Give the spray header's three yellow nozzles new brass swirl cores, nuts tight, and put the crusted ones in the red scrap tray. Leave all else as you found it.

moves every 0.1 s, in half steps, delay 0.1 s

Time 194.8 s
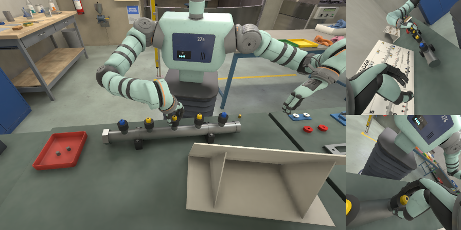C540 R502603366499600500578500562029t512518604i521560605m505561605e434578399 L604583360500600500587500550024t512479604i520442605m506442605e655570428

R500498502498610498500t505529490i497486496m500487496
R500498502498610498500e492574560
R500496502498584498500
R500496502498540498500t505530489i497485496m499486495
R500496502498510500500
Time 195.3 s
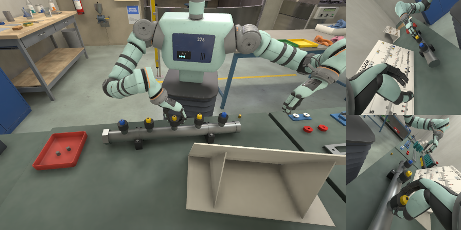C540 R502603366500600500597500478030t513518604i520560605m506561605e432594412 L604583360500600500587500550024t512479604i520442605m506442605e655570428

hold
Rt503533487i498483495m500485494
Rt503535486i498482495m500484494
Rt503535485i498482494
R501496504
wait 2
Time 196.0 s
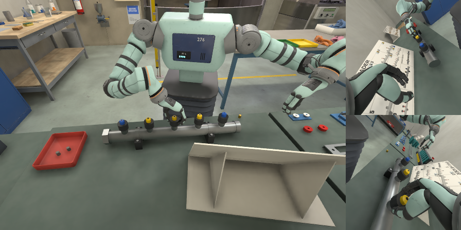C540 R502603366500600500597500476029t514518604i520560605m504560605e432594412 L604583360500600500587500550024t512479604i520442605m506442605e655570428

R502494502t502527491i498486497m500488496
R502494502500498500500t500510498i499495499m500496499
R501496504500496500500t500499500i500501500m500501500
R501496504500490500500t500499500i500501500
R500496502500454500500t500499500i500502500m500502500
R500498502500416500500t501499500i500503500m500503500
